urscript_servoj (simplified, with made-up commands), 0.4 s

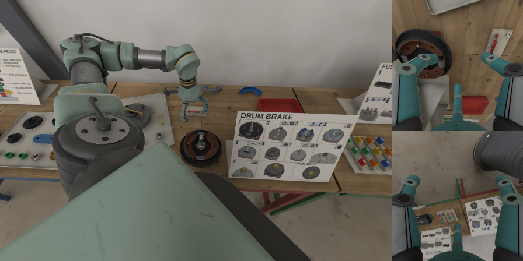R joints -10 123 25 108 -91 110 83, 363 -405 458, 0 0 -100, 0 100 0, 142, tips 0 -82 147, 71 41 147, -71 41 147. L joints 64 80 -75 118 -127 94 87, 377 418 168, 6 -4 -100, 21 98 -3, 85, tips 0 56 146, 42 -24 147, -41 -24 147. Torso joints 491. Base. Head 48 54. Camera 73 55 677, 39 44 -81, 74 -67 0
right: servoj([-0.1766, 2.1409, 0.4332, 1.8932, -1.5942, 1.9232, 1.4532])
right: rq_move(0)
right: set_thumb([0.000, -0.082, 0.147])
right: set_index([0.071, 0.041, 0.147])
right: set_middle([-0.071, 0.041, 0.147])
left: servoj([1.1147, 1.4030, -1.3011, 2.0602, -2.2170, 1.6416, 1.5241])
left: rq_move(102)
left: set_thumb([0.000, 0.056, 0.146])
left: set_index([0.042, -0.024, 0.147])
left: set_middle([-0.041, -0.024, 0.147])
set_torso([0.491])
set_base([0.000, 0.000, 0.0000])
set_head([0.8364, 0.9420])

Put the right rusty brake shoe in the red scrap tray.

right: servoj([-0.1733, 2.1423, 0.4329, 1.8912, -1.5932, 1.9267, 1.4498])
left: servoj([1.2013, 1.2383, -1.3594, 2.2008, -2.2888, 1.6957, 1.7485])
left: rq_move(162)
left: set_thumb([0.000, 0.039, 0.146])
left: set_index([0.025, -0.015, 0.147])
left: set_middle([-0.025, -0.014, 0.147])
set_torso([0.490])
set_base([0.000, 0.000, -0.0004])
